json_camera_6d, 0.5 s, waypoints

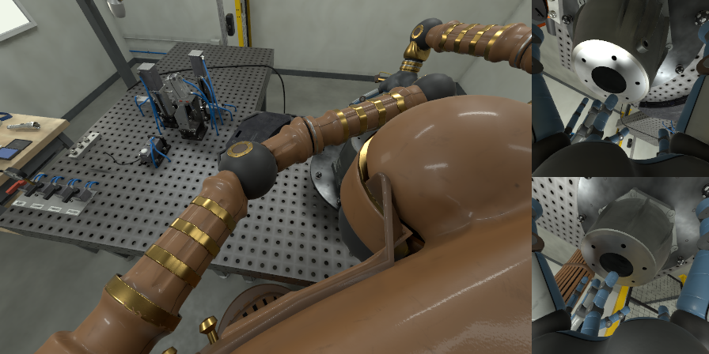R 444 -200 755, -18 85 50, 91 33 -24, 195, tips 0 -141 159, 139 0 161, 0 139 161, -19 0 179. L 396 -118 693, 17 20 97, -36 92 -12, 140, tips 0 141 159, 139 -3 161, 1 -19 179, -139 0 161. Camera 844, 0 -59 -81
{"right": {"position": [0.444, -0.200, 0.755], "rotation": [0.373, -0.414, 0.831, 0.911, 0.334, -0.243], "gripper": 0.195, "thumb": [0.000, -0.141, 0.159], "index": [0.139, 0.000, 0.161], "middle": [0.000, 0.139, 0.161], "ring": [-0.019, 0.000, 0.179]}, "left": {"position": [0.396, -0.118, 0.693], "rotation": [0.915, 0.331, -0.232, -0.364, 0.923, -0.122], "gripper": 0.140, "thumb": [0.000, 0.141, 0.159], "index": [0.139, -0.003, 0.161], "middle": [0.001, -0.019, 0.179], "ring": [-0.139, 0.000, 0.161]}}

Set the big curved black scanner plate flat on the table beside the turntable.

{"right": {"position": [0.450, -0.235, 0.725], "rotation": [0.377, -0.431, 0.820, 0.911, 0.332, -0.245], "gripper": 0.195, "thumb": [0.000, -0.141, 0.159], "index": [0.139, 0.000, 0.161], "middle": [0.000, 0.139, 0.161], "ring": [-0.020, 0.001, 0.179]}, "left": {"position": [0.390, -0.134, 0.653], "rotation": [0.914, 0.333, -0.232, -0.372, 0.916, -0.153], "gripper": 0.141, "thumb": [0.000, 0.140, 0.159], "index": [0.140, -0.003, 0.161], "middle": [0.001, -0.020, 0.179], "ring": [-0.139, 0.000, 0.161]}}
